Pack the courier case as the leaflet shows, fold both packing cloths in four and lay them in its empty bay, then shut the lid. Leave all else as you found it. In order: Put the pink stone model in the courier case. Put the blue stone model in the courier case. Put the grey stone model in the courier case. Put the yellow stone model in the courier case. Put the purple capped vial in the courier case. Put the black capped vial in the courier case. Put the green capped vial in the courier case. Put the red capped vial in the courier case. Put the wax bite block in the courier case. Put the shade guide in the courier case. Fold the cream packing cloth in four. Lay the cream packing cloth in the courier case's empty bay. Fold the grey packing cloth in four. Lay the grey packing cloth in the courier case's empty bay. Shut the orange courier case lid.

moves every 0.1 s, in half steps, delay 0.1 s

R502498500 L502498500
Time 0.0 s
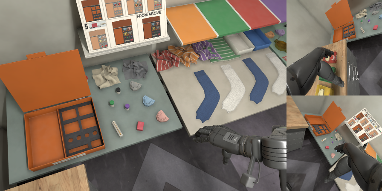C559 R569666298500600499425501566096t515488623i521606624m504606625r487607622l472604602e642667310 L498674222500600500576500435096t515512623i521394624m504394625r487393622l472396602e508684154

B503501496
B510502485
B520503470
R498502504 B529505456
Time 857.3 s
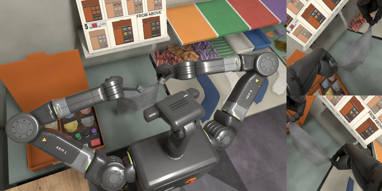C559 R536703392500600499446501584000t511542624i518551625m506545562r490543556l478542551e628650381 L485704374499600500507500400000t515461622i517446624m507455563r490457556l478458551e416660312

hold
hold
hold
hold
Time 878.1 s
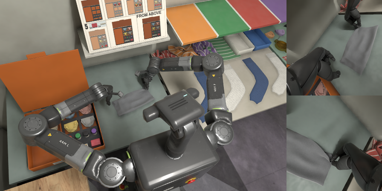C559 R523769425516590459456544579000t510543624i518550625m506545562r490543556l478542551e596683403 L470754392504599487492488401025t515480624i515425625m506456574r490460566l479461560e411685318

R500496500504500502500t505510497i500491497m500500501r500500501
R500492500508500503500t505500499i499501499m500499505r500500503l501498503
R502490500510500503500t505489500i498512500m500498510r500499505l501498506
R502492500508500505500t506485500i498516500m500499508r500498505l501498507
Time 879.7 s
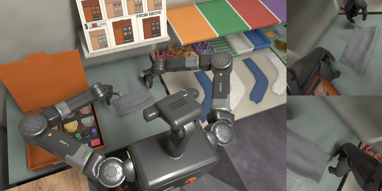C559 R526760426510596475449527582024t514520624i515574625m506544574r490540566l479539559e603677401 L470754392505599487492487401025t515480624i515425625m506456574r490460566l479461560e411685318

R539472493509482509500
R543472491509480509500
R543472489511480509500e560490476
R541472489511480509500
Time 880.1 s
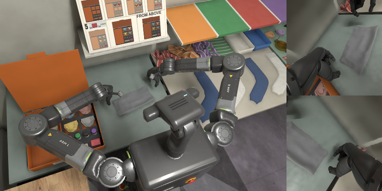C559 R533755425507598484437517576025t514519624i515574625m506544574r490540566l479539559e616675398 L470754392505599487492487401025t515480624i515425625m506456574r490460566l479461560e411685318

R539474491510482507500
R524482494506490504500
R508492497502496502500
hold
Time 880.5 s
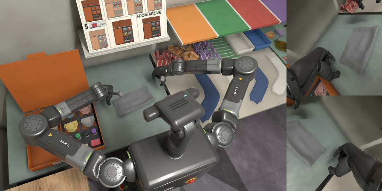C559 R540750424504599490429509570025t514519624i515574625m506544574r490540566l479539559e627674393 L470754392504599487492488401025t515480624i515425625m506456574r490460566l479461560e411685318

hold
hold
Lt500504501i500496501m500501504r500501501
Lt500513502i501486502m499495523r500503512l501501504
Lt500524501i503477501m498472544r498488541l501500525
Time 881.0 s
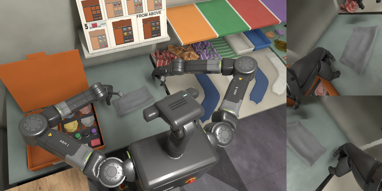C559 R539751424504599490429510570025t514519624i515574625m506544574r490540566l479539559e627674393 L470754392504599487492487401025t515481624i515425625m506456575r490460566l479461560e411685318

Lt500526498i505476498m499448544r497460554l497476546
Lt500519497i502487498m500447528r496435542l492442540
Li503491498m499465508r499450518l492437518
Lt500504499m500482501r500472501l496460499
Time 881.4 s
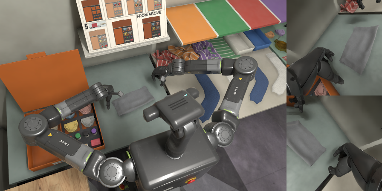C559 R539751424504599490429510570025t514519624i515574625m506544574r490540566l479539559e627674393 L470754392504599487492487401087t515508624i520399625m504412624r487427621l476441606e411685318

Lm499491500r501487498l499482493
L502498500502502500500t500498501i500506501m500504500r500498498l501507503
L516498503504514500500t500492501i500512501m500512500r500507499
L530500506506526500500t500488501i500512501r500511499l501505503
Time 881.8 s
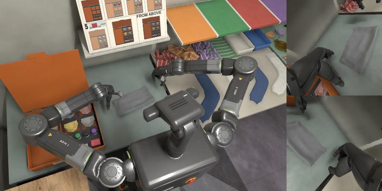C559 R539751424504599490429510570025t514519624i515574625m506544574r490540566l479539559e627674393 L470754392504599488491488401096t515511623i521396625m504396625r488396622l472399604e411685318

L537502511508532501500t500487501i500511500m500510500r500511500l500503501
L539504511510532501500i500505500m500505500r500505500l500502501e511504521
L540504509510532501500i500504500m500504500r500504500e513500521
L540504509510532501500t500498498
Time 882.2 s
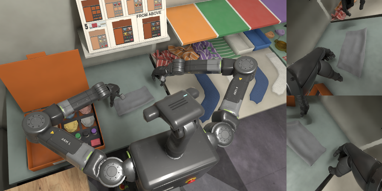C559 R539751424504599490429510570025t514519624i515574625m506544574r490540566l479539559e627674393 L477754395502600492471493405071t515497626i521410626m504410625r488409621l472408608e413686322

R500498498 L538504509510532499500t500502500i500504500m500502500
L538504509508532499500t500501500i500501500m500501500
L535504510508530501500t500498500i500501500
L535506510508530501500t500489500i500503500m500502500
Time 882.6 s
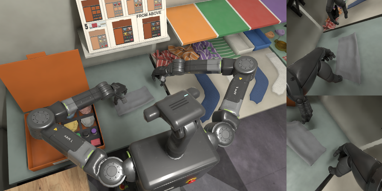C559 R540751424504599490429510570025t514519624i515574625m506544574r490540566l479539559e627674393 L485756397501600498449499414069t515497625i521413625m504412625r488411621l473409609e416687326

L534512508504528498500t501482499i500508500m500504499
L534518508502526498500t500501500i500498500m500499500
L534520508502524500500
L536520508500524500500
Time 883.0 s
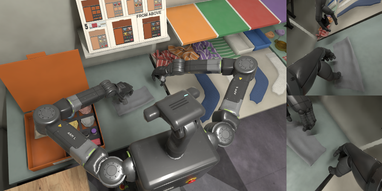C559 R540751424504599490429510570025t514519624i515574625m506544574r490540566l479539559e627674393 L492759400501600502432502427053t516484625i521418626m504415625r488411621l473410609e419690331

L535520510500524500500e526514534
L535520510500524500500
L533520510500524500500
L529516510500524500500
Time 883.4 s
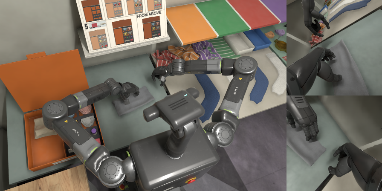C559 R540751424504599490429510570025t514519624i515574625m506544574r490540566l479539559e627674393 L500764402501600501420501440067t515494625i521412626m504412625r488411621l473410609e424693338

L520510503
L508502499502506500500
hold
L498498498500500498500
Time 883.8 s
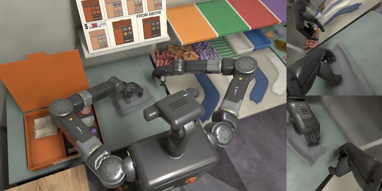C559 R540751425504599490429510570025t514519624i515574625m506544574r490540566l479539559e627674393 L504766404500600502414501450067t515494625i521412626m504412625r488411621l473410609e428697342

hold
hold
hold
hold
L498498498
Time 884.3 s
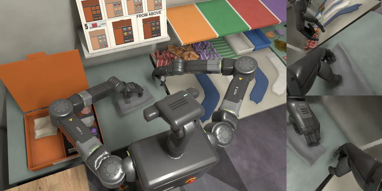C559 R540751424504599490429510570025t514519624i515574625m506544574r490540566l479539559e627674393 L504766404501600501414502450067t515494625i521412626m504412625r488411621l473410609e427697341

L496498498
hold
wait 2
L500502498
L500508498
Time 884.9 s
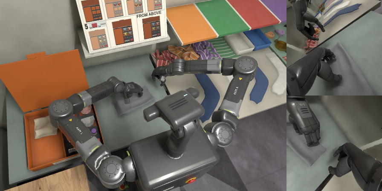C559 R540751424504599490429510570025t514519624i515574625m506544574r490540566l479539559e627674393 L504766404501600501414502450067t515494625i521412626m504412625r488411621l473410609e427698341

L500510496500500502500
L498510498
L498508498
L500508498
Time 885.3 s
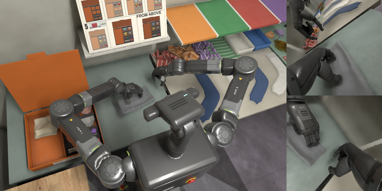C559 R540751424504599490429510570025t514519624i515574625m506544574r490540566l479539559e627674393 L504768404500600501414501450067t515494625i521412626m504412625r488411621l473410609e428698342

L500508498
L500510498
L500510498
L498508498
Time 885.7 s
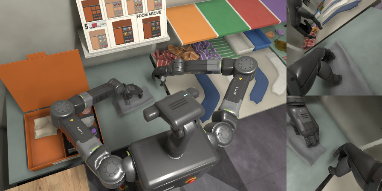C559 R540751424504599490429510570025t514519624i515574625m506544574r490540566l479539559e627674393 L504771404500600501414501449067t515494625i521412626m504412625r488411621l473410609e428700342

Li500501500m500501500r500502500l500501500
L498506496t500492500i500504500m500503500r500506500l500505500
Lt501485499i500508500m500505499
Lt501481499i500510500m500506500l500504500
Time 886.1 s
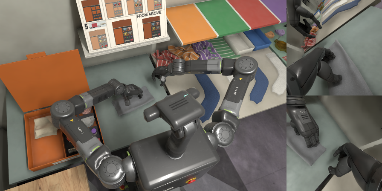C559 R540751424504599490429510570025t514519624i515574625m506544574r490540566l479539559e627674393 L504771404500600501414501449067t515495625i521413626m504412625r488413621l473412609e428700342

Lt501486499m500505500r500504500l500504500
Lt501491499i500507499m500506500r500508500l500507500
Lt500492499i500508499m500508500r500510500l500509500
Lt500497500r500509500l500508500
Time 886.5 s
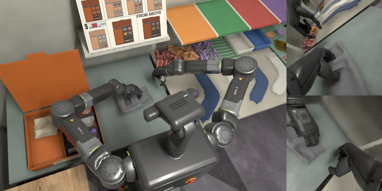C559 R540751424504599490429510570025t514519624i515574625m506544574r490540566l479539559e627674393 L504771404500600502414501449044t515479624i521421625m504419625r488419621l473418609e428700342

Lt500499500i500504500r500506500l500506500
Li500503500m500503500r500505500l500505500
Lt500502500r500504500l500504500
Li500501500
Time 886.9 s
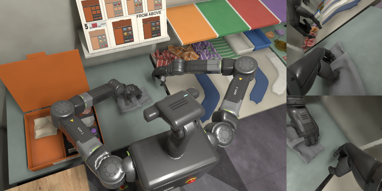C559 R540751424504599490429510570025t514519624i515574625m506544574r490540566l479539559e627674393 L504771404500600502414501449035t515477623i521427625m504426625r488429621l472427609e428700342

Lm500501500r500502500l500502500
Li500501500m500501500
Lt501495500i500504500m500503500
Lt501488498i500507499m500504499
Lt501484497i500509499m500505499r500501500l500501500
Lt501490498r500503500l500502500
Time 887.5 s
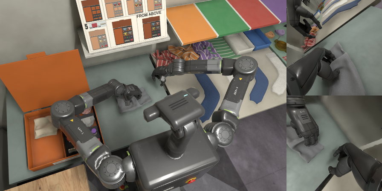C559 R540751424504599490429510570025t514519624i515574625m506544574r490540566l479539559e627674393 L504772404501600502414501449029t515474623i521430625m504429625r488432621l472430609e428700342

Lt500499500i500503500m500503500r500504500l500504500
Lt500504502m500502501r500504500l500504500
Lt499506502i500499501r500503500l500504500
Lt499505502r500502500
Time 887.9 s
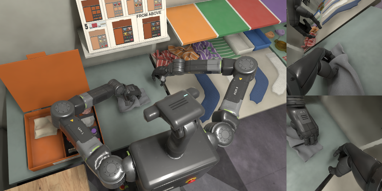C559 R540751424504599490429510570025t514519624i515574625m506544574r490540566l479539559e627674393 L504772404501600502414502449016t516466622i521436624m504434624r488436621l472434609e428701342

Lm500501501r500502500l500502500
Lr500502500l500502500
Lt500497499i500503500m500503500r500502500
Lt501490497i500506499m500505499r500502500
Lt501485496i500508498m500505499l500501500
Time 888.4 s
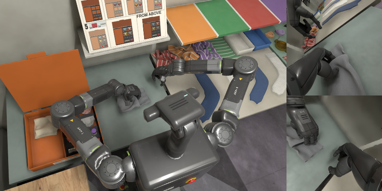C559 R540751424504599490429510570025t514519624i515574625m506544574r490540566l479539559e627674393 L504772404501600502414502449017t515468623i521437625m504436625r488439621l472438609e428701342

Li500507498m500504499r500502500l500502500
Lt500494498r500502500
Lt500500501i500502500r500502500l500503500
Lt500503502i500500501m500501501r500502500
L498502498t500505502i500499501m500500501
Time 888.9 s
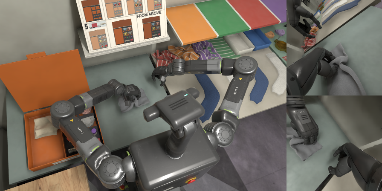C559 R540751424504599490429510570025t514519624i515574625m506544574r490540566l479539559e627674393 L504772404501600502414501449004t516460622i521442624m504440624r488442621l472440609e428701342

Lm500501501r500502500l501502500
Li500499501r500503500
Lt500497499i500502500m500502500r500502500
Lt501490497i500505499m500503499l500501500
Lt501486496i499507498m500504499
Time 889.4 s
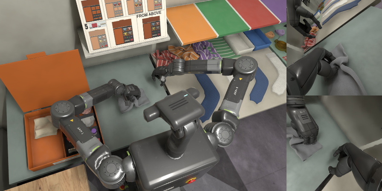C559 R540751424504599490429510570025t514519624i515574625m506544574r490540566l479539559e627674393 L504772404501600502414501450005t516463623i521443624m504441625r488445621l473443609e428701342

Lt501488496m500504499r500501500l500501500
Lt501488496i499507498l500501500
Li500507498m500504499r500502500l500502500
Lm500504499
Lt501487495r500502500
Li500508497m500504498l500501500
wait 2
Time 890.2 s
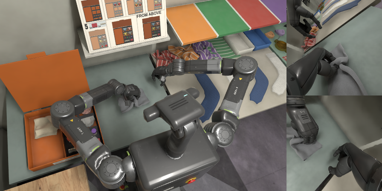C559 R540751424504599490429510570025t514519624i515574625m506544574r490540566l479539559e627674393 L504772404501600502414501449001t516461623i521445624m504444624r488447622l472446609e428701342

Lm500504499
hold
L500500496r500501500
Lt501486495
L500496496l500501500
L500494496
L500492498m500504498r500501500
L500490498e502488502
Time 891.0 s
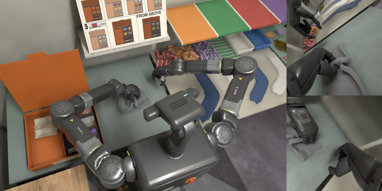C559 R540751424504599490429510570025t514519624i515574625m506544574r490540566l479539559e627674393 L504771404500600501414501450001t516460623i522444624m504444625r488447622l472447609e428700342

L500484498
L500478498
L500478498
L498476498
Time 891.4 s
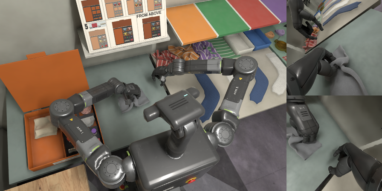C559 R540751424504599490429510570025t514519624i515574625m506544574r490540566l479539559e627674393 L504768404500600501414501450001t516460623i522444624m504445625r487448622l472447609e428698342

L498476498
L500476498
L500476498
L498476498
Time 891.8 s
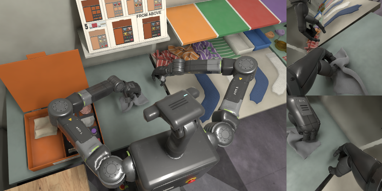C559 R540751424504599490429510570025t514519624i515574625m506544574r490540566l479539559e627674393 L504763404501600501414501450001t516460623i522444624m504445625r487448622l472447609e427696341

L498476498
L500478498
L502486498
L500494496
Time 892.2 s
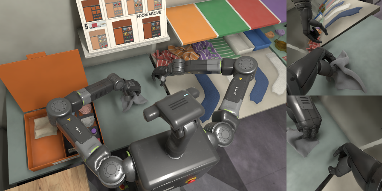C559 R540751424504599490429510570025t514519624i515574625m506544574r490540566l479539559e627674393 L504759404501600501414501449001t516460623i522444624m504445625r487448622l472447609e427694341

hold
hold
L500498498
L500494498
L498484498
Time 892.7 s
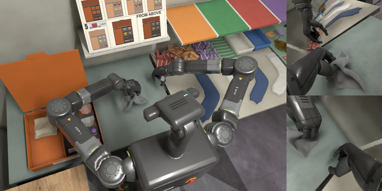C559 R540751424504599490429510570025t514519624i515574625m506544574r490540566l479539559e627674393 L504759404500600501414501449001t516460623i522444624m504445625r487448622l472447609e427693341

L498472496
L498468494
L499466492e496478496
L496466494e500476498
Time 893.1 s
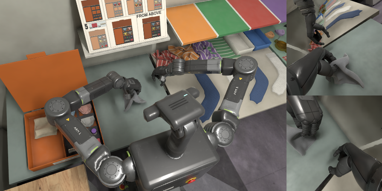C559 R540751424504599490429510570025t514519624i515574625m506544574r490540566l479539559e627674393 L504754403500600501414501450001t516460623i522444624m504445625r487448622l472447609e426691340

L496468494
L496468494
L495468490
L491462483500498500500
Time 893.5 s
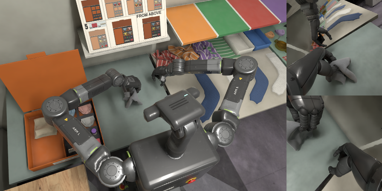C559 R540751424504599490429510570025t514519624i515574625m506544574r490540566l479539559e627674393 L503747402500600501414501450001t516460623i522444624m504444625r487448622l472447609e425687339

L487462477
L484462475500496500500
L482462477
L484462475500498500500
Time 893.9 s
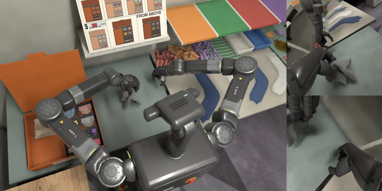C559 R540751424504599490429510570025t514519624i515574625m506544574r490540566l479539559e627674393 L500739398500600502415501448001t516460623i522444624m504445625r487448622l472447609e422683335

L488464475500498500500
L491478483
hold
L500498498
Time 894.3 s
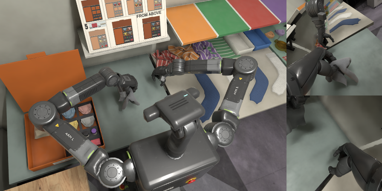C559 R540751424504599490429510570025t514519624i515574625m506544574r490540566l479539559e627674393 L498734394500600502415501447001t516460623i522444624m504445625r487448622l472447609e419680330

hold
hold
hold
hold
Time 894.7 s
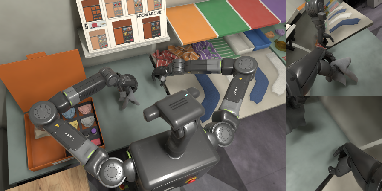C559 R540751424504599490429510570025t514519624i515574625m506544574r490540566l479539559e627674393 L498734394500600501415501447001t516460623i522444624m504444625r487448622l472447609e419680330

L502496498
hold
hold
hold
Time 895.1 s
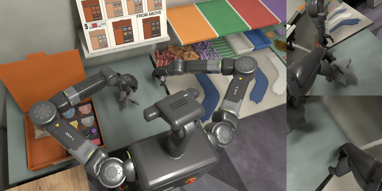C559 R540751424504599490429510570025t514519624i515574625m506544574r490540566l479539559e627674393 L498734394500600501415501447001t516460623i522444624m504444625r487448622l472447609e419680330

hold
hold
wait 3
L477482478500494500500e482486471
L455466459500488500500e470480446
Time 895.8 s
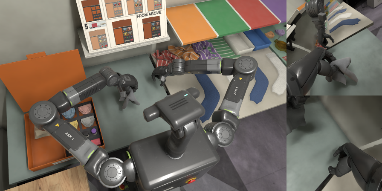C559 R540751424504599490429510570025t514519624i515574625m506544574r490540566l479539559e627674393 L498733394500600501416501446001t516460623i522444624m504444625r487448622l472447609e419680330

L445456450500488498500e460482431
L445458452500488498500
L443460456500488500500
L443460458500486500500
